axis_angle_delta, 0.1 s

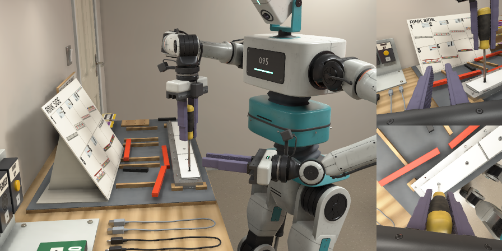R 446 51 150, 0 0 -100, -92 -38 0, 29. L 465 213 130, 69 -72 0, -72 -69 0, 24. Base. Camera 972 1128 531, -42 -86 -28, -90 44 -1

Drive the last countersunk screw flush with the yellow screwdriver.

right position: 0.0 0.0 -0.3; rotation: 0.33 0.08 -0.94 0.2; gripper: 1.9
left position: 0.0 0.0 0.0
base: 0.0 0.0 0.0
